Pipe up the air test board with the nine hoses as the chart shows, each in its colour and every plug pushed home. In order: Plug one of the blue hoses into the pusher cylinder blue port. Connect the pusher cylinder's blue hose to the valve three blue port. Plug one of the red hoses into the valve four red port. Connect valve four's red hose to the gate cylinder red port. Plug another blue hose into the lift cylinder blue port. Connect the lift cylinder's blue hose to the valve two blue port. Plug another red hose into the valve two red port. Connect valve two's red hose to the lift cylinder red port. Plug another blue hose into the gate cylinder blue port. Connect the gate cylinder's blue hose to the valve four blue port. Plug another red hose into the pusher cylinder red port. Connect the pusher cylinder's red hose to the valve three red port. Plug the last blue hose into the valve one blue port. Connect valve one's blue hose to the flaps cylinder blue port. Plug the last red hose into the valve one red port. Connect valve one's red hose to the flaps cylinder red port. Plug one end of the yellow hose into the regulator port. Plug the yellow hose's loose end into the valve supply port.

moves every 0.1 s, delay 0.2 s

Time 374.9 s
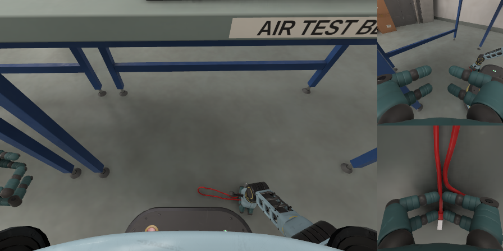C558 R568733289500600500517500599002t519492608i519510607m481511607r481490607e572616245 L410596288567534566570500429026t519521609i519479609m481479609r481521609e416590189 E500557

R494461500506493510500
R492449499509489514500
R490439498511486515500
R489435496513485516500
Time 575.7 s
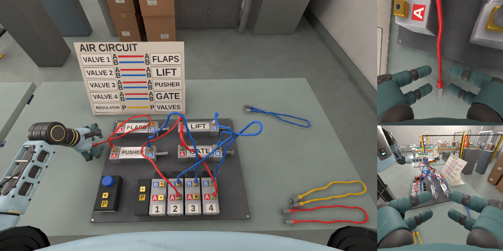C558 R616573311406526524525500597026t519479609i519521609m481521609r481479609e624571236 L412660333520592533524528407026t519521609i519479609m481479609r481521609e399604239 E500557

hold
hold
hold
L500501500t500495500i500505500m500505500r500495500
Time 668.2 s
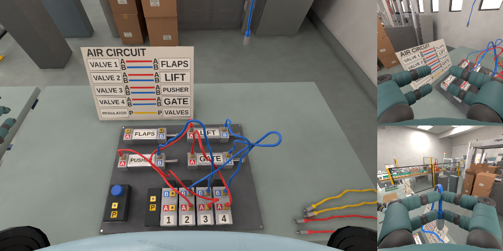C558 R545464349421505561561499579000t519493609i519508609m481510607r481490608e603531287 L401578315572521566567499426026t519521609i519479609m481479609r481521609e389505241 E500557

B497509500
B497509500
B497508500
B497506500
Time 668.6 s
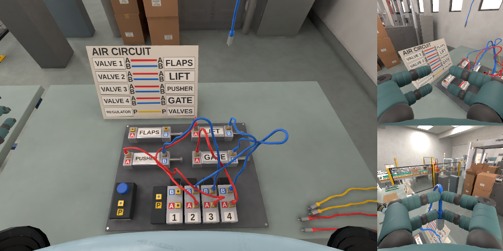C558 R544464349421505561561499579000t519493609i519508609m481510607r481490608e603531287 L401578315572521566567499426026t519521609i519479609m481479609r481521609e389505241 E500557

B498505500
B499504500
B499503500
hold
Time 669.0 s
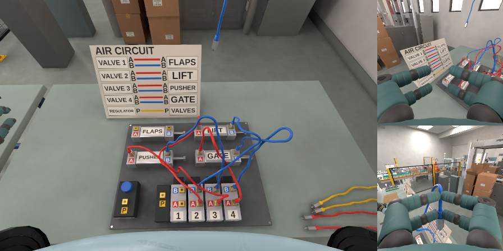C558 R544464349421505561561499579000t519493609i519508609m481510607r481490608e603531287 L401578315572521566567499426026t519521609i519479609m481479609r481521609e389505241 E500557

hold
B499502500
B499504500
B498505500
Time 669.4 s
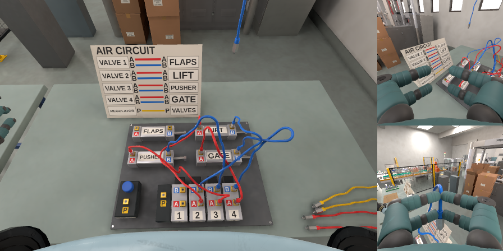C558 R544464349421505561561499579000t519493609i519508609m481510607r481490608e603531287 L401578315572521566567499426026t519521609i519479609m481479609r481521609e388505241 E500557

B498506500
B497508500
B497509500
B496509500
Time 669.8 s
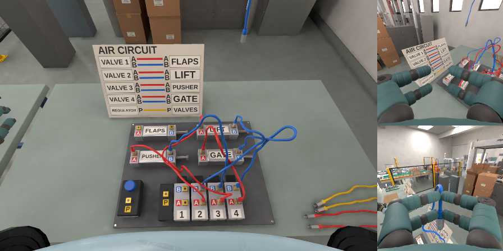C558 R544464349421505561561499579000t519493609i519508609m481510607r481490608e603531287 L401578315572521566567499426026t519521609i519479609m481479609r481521609e389505241 E500557

B496509500
B496509500
B497509500
B497509500
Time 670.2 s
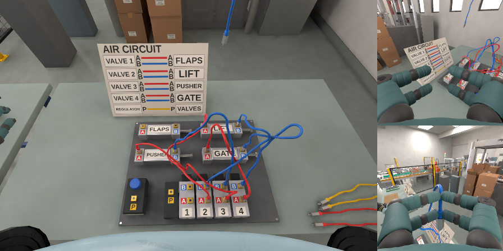C558 R544464349421505561561499579000t519493609i519508609m481510607r481490608e603531287 L401578315572521566567499426026t519521609i519479609m481479609r481521609e389505241 E500557

B497509500
B497508500
B497506501
B498505501
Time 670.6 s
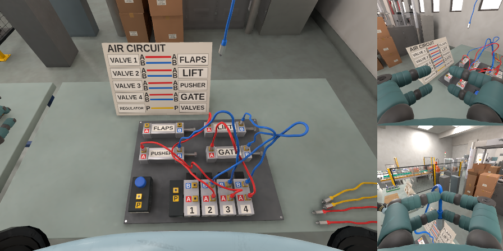C558 R544464349421505561561499579000t519493609i519508609m481510607r481490608e603531287 L401578315572521566567499426026t519521609i519479609m481479609r481521609e389505241 E500557

B499504500
hold
B499501500
B499501500
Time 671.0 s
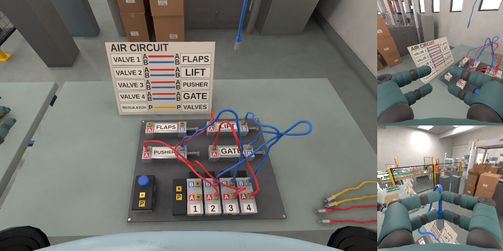C558 R544464349421505561561499579000t519493609i519508609m481510607r481490608e603531287 L401578315572521566567499426026t519521609i519479609m481479609r481521609e388505241 E500557

B499502500
B499504500
B498506500
B498507500
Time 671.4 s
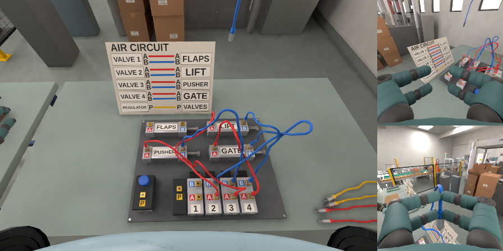C558 R545464349421505561561499579000t519493609i519508609m481510607r481490608e602531287 L401578315572521566567500426026t519521609i519479609m481479609r481521609e388505241 E500557

B497507500
B497508500
B496509500
B496510500
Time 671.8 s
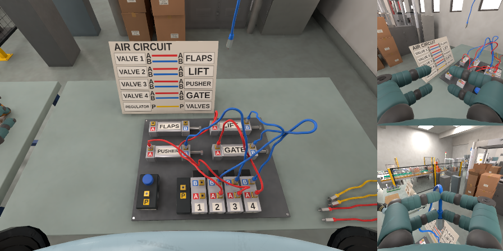C558 R544464349421505561561499579000t519493609i519508609m481510607r481490608e603531287 L401578315572521566567499426026t519521609i519479609m481479609r481521609e389505241 E500557

B496510500
B497509500
B497509500
B497508500
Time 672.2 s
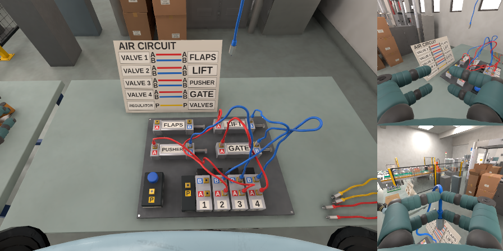C558 R544464349421505561561499579000t519493609i519508609m481510607r481490608e603531287 L401578315572521566567499426026t519521609i519479609m481479609r481521609e389505241 E500557

B497507500
B498506500
B498505500
B498504500
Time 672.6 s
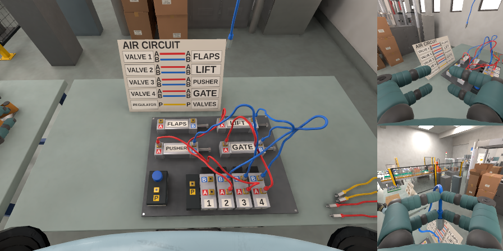C558 R544464349421505561561499579000t519493609i519508609m481510607r481490608e603531287 L401578315572521566567499426026t519521609i519479609m481479609r481521609e389505241 E500557

hold
B500501500
B500501500
B499503500
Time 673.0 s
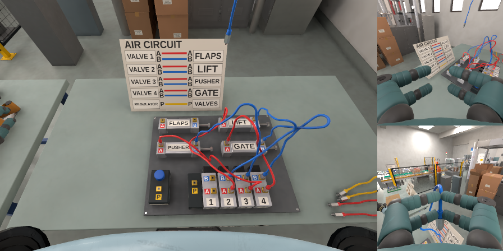C558 R544464349421505561561499579000t519493609i519508609m481510607r481490608e603531287 L401578315572521566567499426026t519521609i519479609m481479609r481521609e388505241 E500557

B498504500
B498505500
B498507500
B497508500
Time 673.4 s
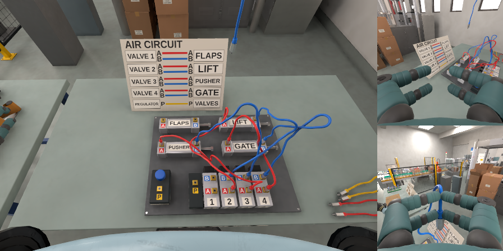C558 R544464349421505561561500579000t519493609i519508609m481510607r481490608e602531286 L401578315572521566567499426026t519521609i519479609m481479609r481521609e388505241 E500557

B497508500
B497509500
B496510500
B496510500
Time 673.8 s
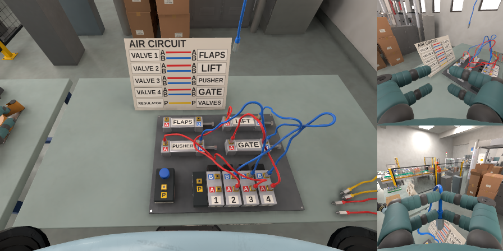C558 R544464349421505561561499579000t519493609i519508609m481510607r481490608e603531287 L401578315572521566567499426026t519521609i519479609m481479609r481521609e389505241 E500557

B496509500
B497509500
B497508500
B497507500
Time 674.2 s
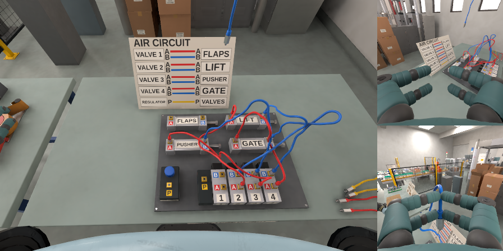C558 R544464349421505561561499579000t519493609i519508609m481510607r481490608e603531287 L401578315572521566567499426026t519521609i519479609m481479609r481521609e389505241 E500557

B498506500
B498505500
B498504500
hold
